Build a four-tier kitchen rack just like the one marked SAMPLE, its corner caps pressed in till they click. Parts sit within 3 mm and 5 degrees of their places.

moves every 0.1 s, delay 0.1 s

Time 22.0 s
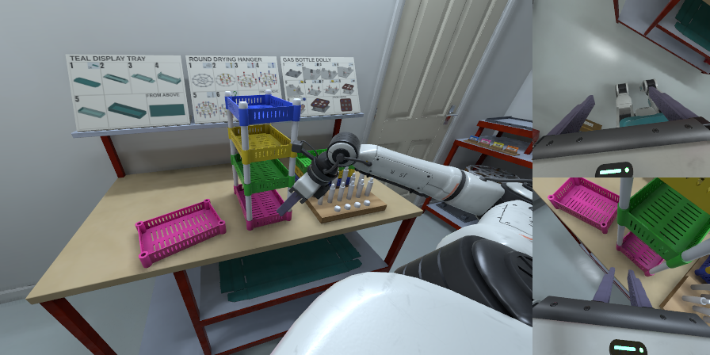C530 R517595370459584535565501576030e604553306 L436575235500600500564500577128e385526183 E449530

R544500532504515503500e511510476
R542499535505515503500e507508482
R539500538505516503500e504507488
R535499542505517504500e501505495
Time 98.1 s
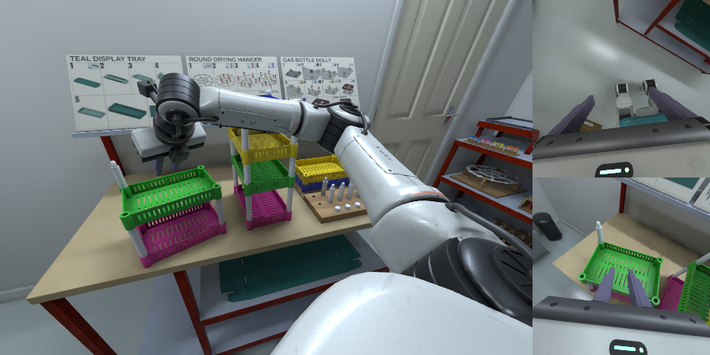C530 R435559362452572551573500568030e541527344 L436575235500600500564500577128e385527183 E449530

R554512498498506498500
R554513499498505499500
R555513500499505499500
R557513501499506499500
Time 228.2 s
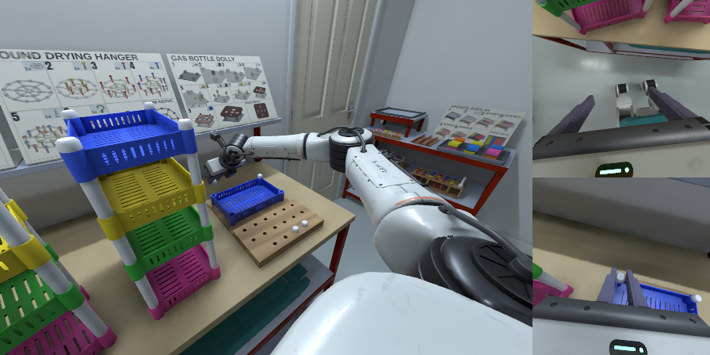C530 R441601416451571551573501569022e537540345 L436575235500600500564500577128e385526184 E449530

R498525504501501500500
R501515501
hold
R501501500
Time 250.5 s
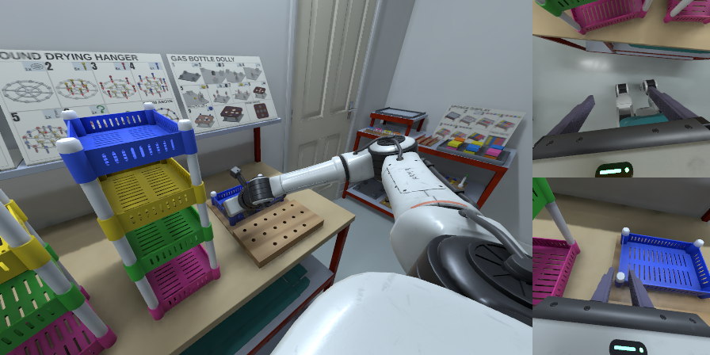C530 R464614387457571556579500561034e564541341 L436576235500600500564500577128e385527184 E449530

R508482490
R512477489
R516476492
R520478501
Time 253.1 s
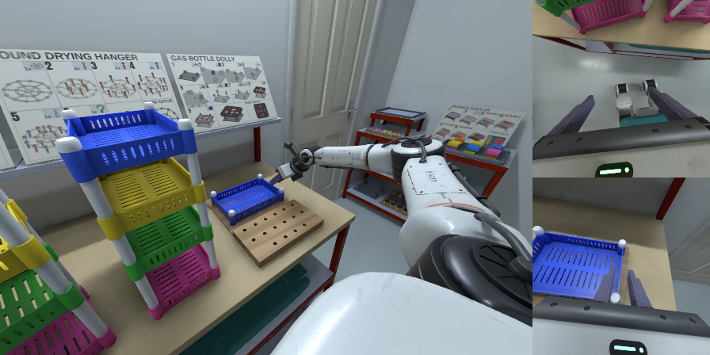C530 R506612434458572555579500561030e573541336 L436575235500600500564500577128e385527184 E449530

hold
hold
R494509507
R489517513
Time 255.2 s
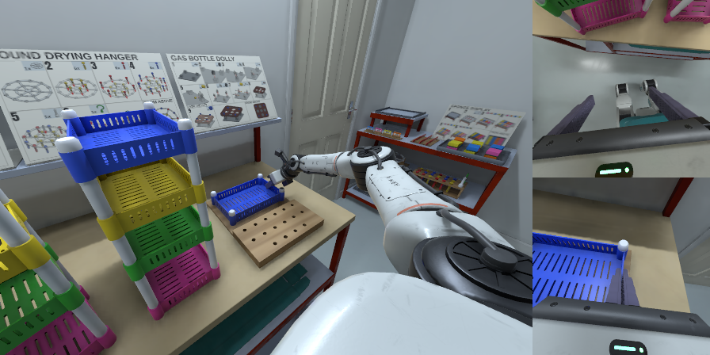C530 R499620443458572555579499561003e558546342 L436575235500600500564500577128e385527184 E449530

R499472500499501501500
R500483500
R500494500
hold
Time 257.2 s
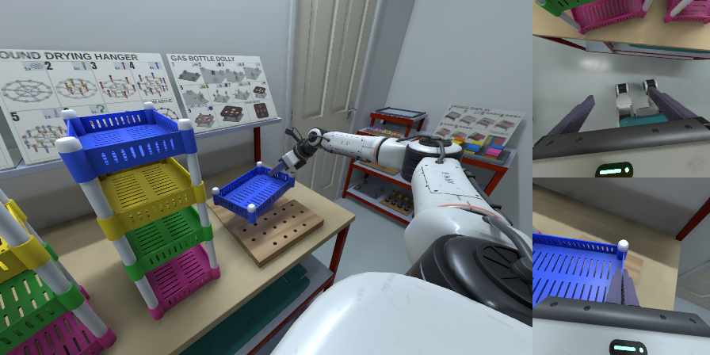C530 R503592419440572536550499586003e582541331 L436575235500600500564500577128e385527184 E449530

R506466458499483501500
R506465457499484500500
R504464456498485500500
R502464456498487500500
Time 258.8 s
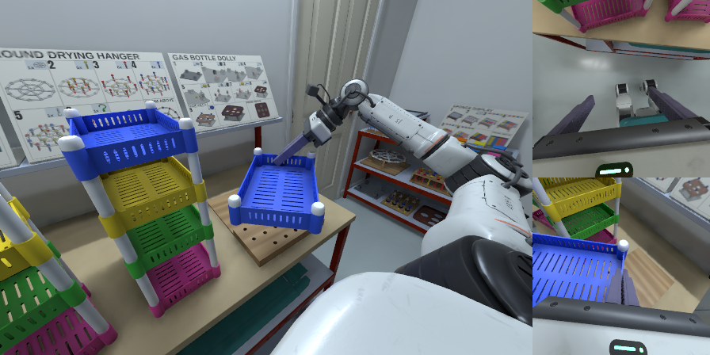C531 R504563381431572510515500599003e594544321 L436576235500600499564500577128e384527186 E449530

R502497497 L502499497 B450498535
R500498499 B446498538
B449499537
B458499531
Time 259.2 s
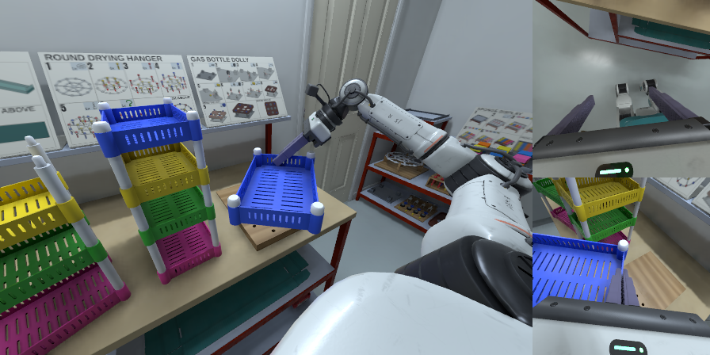C530 R504562381431572511515500599003e594544321 L436576235500600500564500577128e385527184 E449530

B472499521
R500501501 B488499509
R500502502
hold
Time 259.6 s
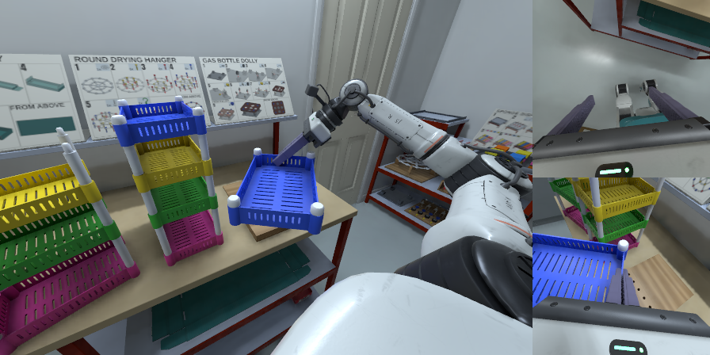C530 R504563381431572511515500599003e594544320 L436576235500600500564500577128e385527183 E449530

hold
hold
hold
hold
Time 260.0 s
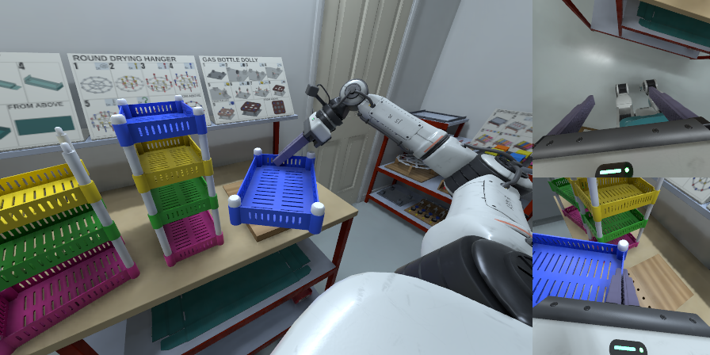C530 R504562381431572511515500599003e594544321 L436576235500600500564500577128e385527184 E449530

R497488497
R494475494499501501500
R491461491500501501500
R489453489500501501500
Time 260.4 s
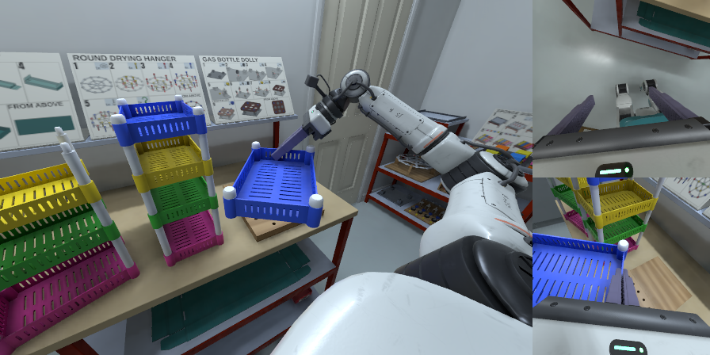C530 R502553379431571512516500599003e592543323 L436576235500600500564500577128e385527184 E449530

R488449488500501502500
R487448487500502502500
R485449487499502502500
R483449488499502502500
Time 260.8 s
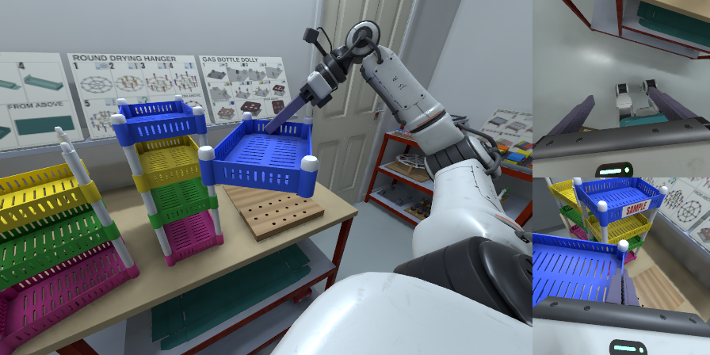C530 R496530374429569514519500598003e584536330 L436576235500600500564500577128e385527184 E449530

R479451488500503502500
R474453487500504501500e474473511
R467458487500505501500e472471509
R460464487500506501500
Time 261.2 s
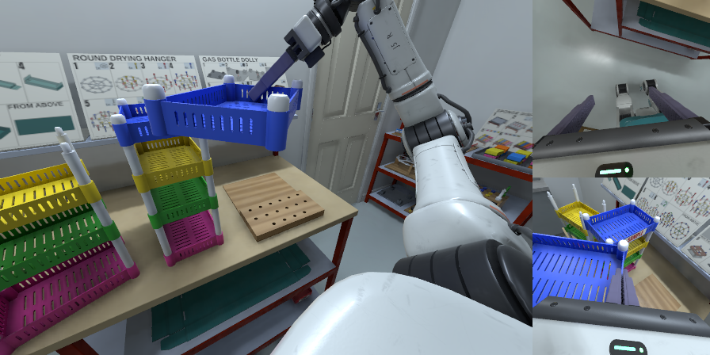C530 R484510368429568518525500597003e571525336 L436576235500600500564500577128e385527184 E449530

R453474488500506501500
R450479489500506501500
R448485489499507501500
R447489489499507500500
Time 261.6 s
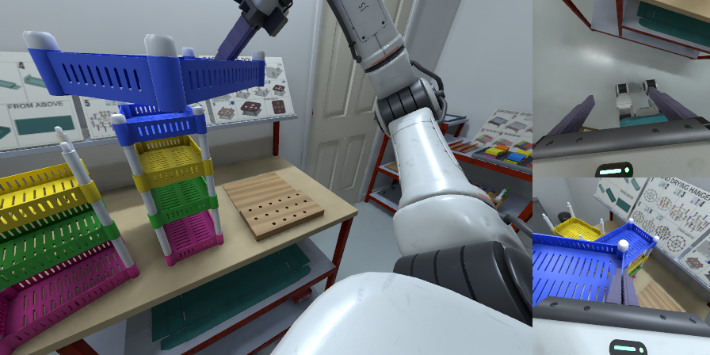C530 R463500364431568525535501594003e555513338 L436576235500600500564500577128e385527184 E449530

R447493491500507500500
R447496493500508500500
R448498493499508500500
R448499492499508500500
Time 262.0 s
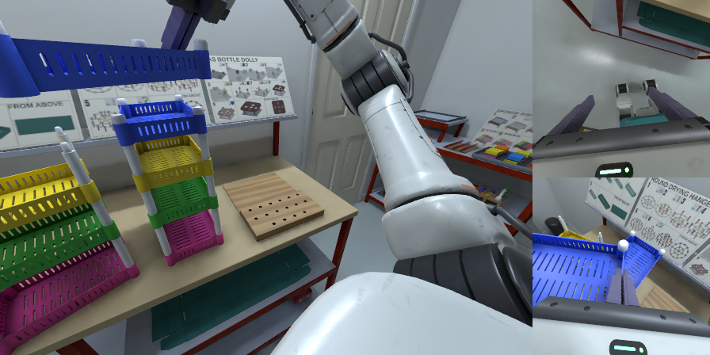C530 R439498360436569533546500589003e536504336 L436576235500600500564500577128e385527184 E449530

R447501492499508500500
R447503492500507500500
R447506493500507500500
R448508493499508501500
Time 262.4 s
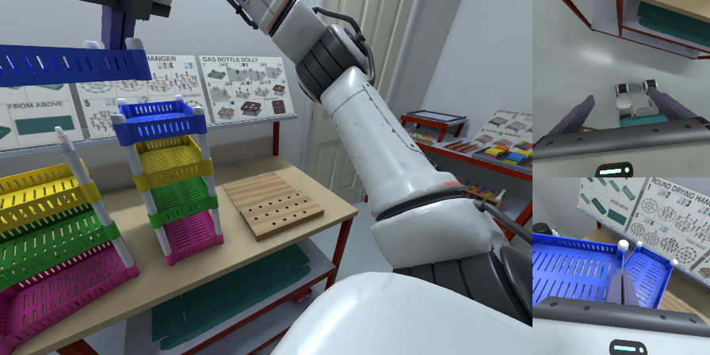C530 R416499357441570540557500582003e515498328 L436576235500600500564500577128e385527184 E449530

R449512493499508500500
R450516493500507500500
R453522495500507500500
R457528497499506500500
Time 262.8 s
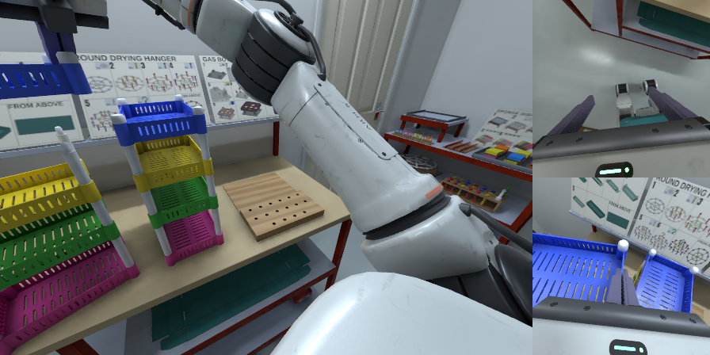C530 R392508354448572547567500574003e493498314 L436576235500600500564500577128e385527184 E449530

R468533500499504500500
R480535501499503501500
R491529502
R497521500
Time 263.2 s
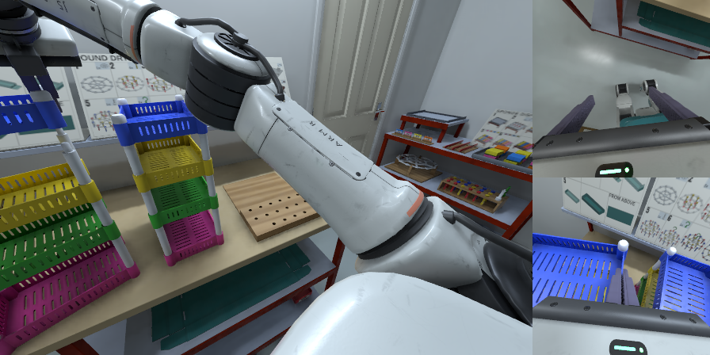C530 R384521354450572549570501571003e485504311 L436576235500600500564500577128e385527184 E449530

R500511499
hold
hold
hold
hold
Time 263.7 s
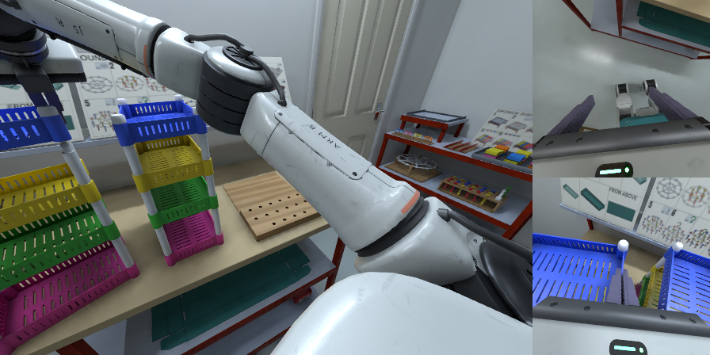C530 R384524354450572548570501571003e486506313 L436576235500600500564500577128e385527184 E449530

R500499500
R500499501
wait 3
R499501499
R498502499
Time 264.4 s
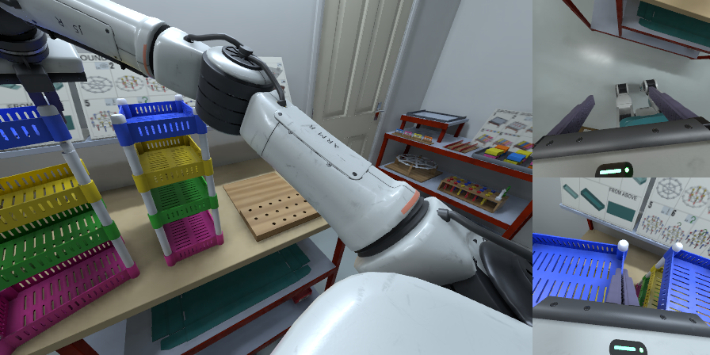C530 R384524354450572548570501571003e486506313 L436576235500600500564500577128e385527184 E449530

R498504499
R499505500
R499507500
R500509499
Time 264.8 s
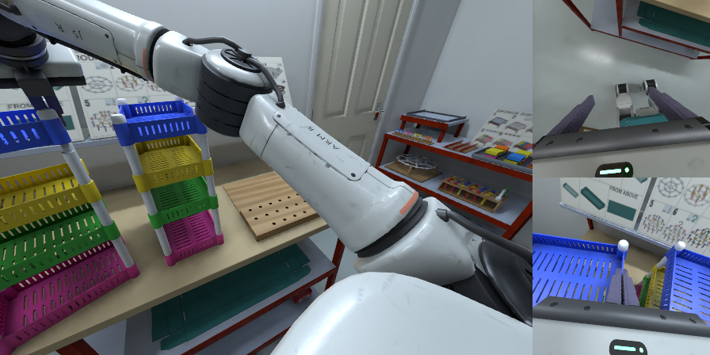C530 R383526354450572548570501571003e486507314 L436576235500600500564500577128e385527184 E449530

R500509500
R501506501
R501504500
R500502499500500500527
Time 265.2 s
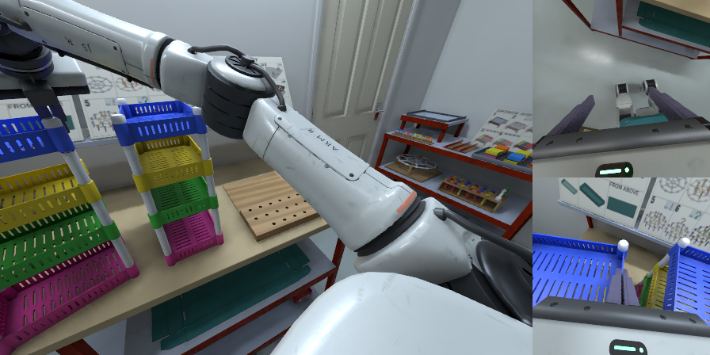C530 R383529354450572548570501571003e487508316 L436576235500600500564500577128e385527184 E449530

R500501500
hold
hold
hold
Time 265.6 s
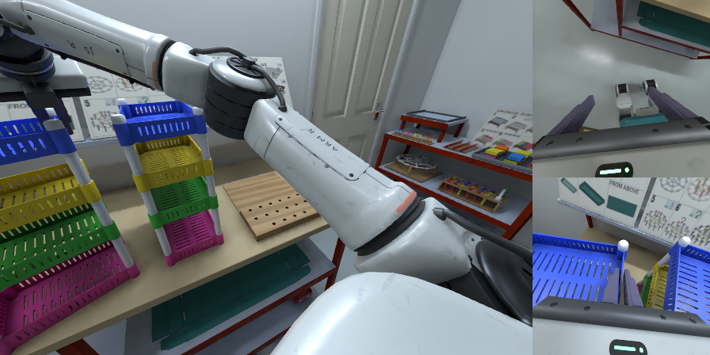C530 R383530354450572548570501571029e487508316 L436576235500600500564500577128e385527184 E449530

hold
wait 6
R504490496
R508479492
R511472489501500501500
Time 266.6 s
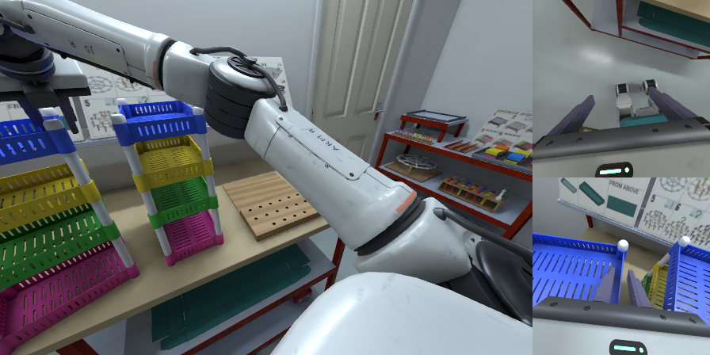C530 R385525352450572548570501571030e488506316 L436576235500600500564500577128e385527184 E449530

R512471488503500502500
R515472487506500505500
R517473485508500509500e530486516
R519474483509500510500e532486515
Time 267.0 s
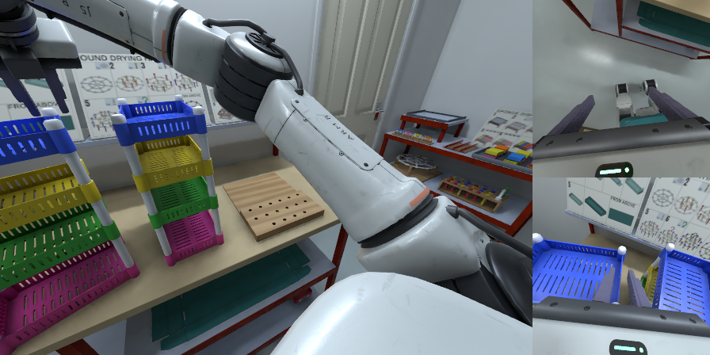C530 R390515347446565553570500572030e497500320 L436576235500600500564500577128e385527184 E449530

R518474482510500510500
R514478485508500508500
R510484490506500506500
R505491495
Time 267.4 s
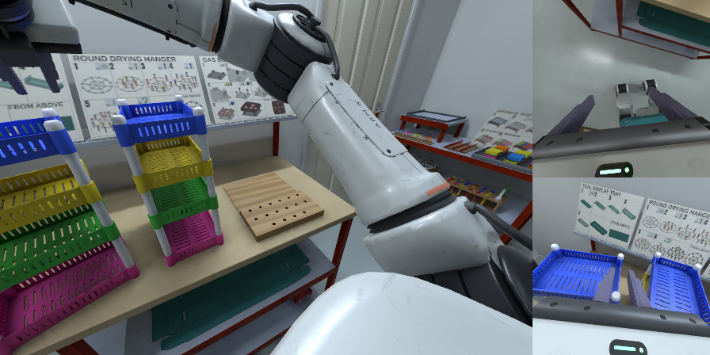C530 R398504340437548561570500572030e507496323 L436576235500600500564500577128e385527184 E449530

hold
hold
hold
hold
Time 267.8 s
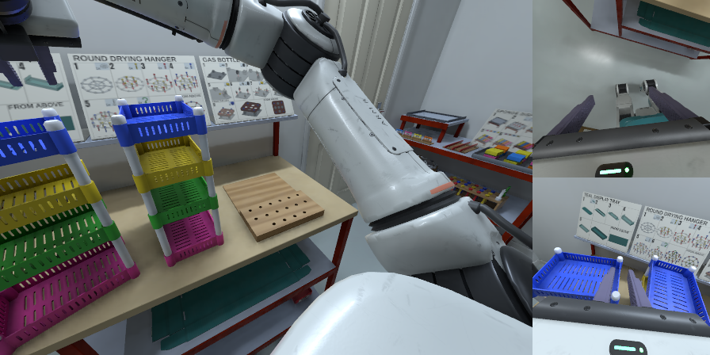C530 R398503339437547562570500571030e507496323 L436576235500600500564500577128e385527184 E449530

hold
hold
hold
hold
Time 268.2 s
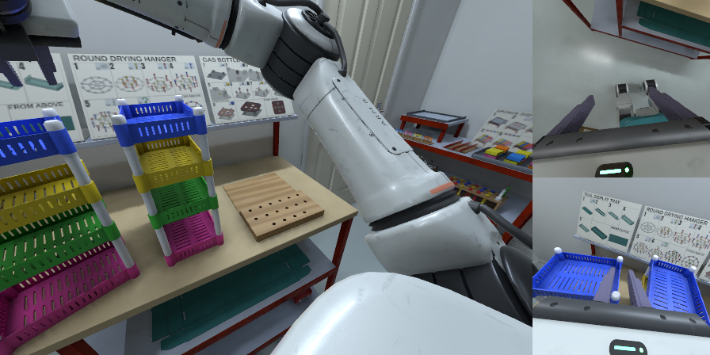C530 R398503339437547562570500571030e507496323 L436576235500600500564500577128e385527184 E449530

hold
hold
hold
hold
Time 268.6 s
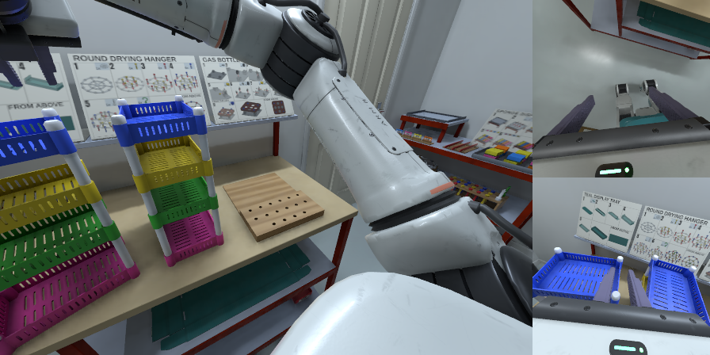C530 R398503339437547561570500571030e507496323 L436576235500600500564500577128e385527184 E449530

done
